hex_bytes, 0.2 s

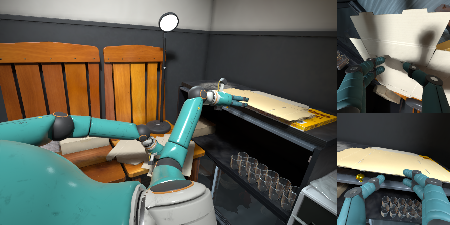R 319 247 783, 86 21 47, 50 -21 -84, 40, tips 0 -29 145, 12 28 146, -12 28 146. L 9 571 771, 43 84 32, -89 34 31, 39, tips 0 28 145, 12 -27 146, -12 -28 146. Base. Camera 626, 2 37 93, 100 -5 0

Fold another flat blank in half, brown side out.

800800800800800800AFC8008008008008008008008008008137F87FC800800800B0D800800800800800800800800800800800800
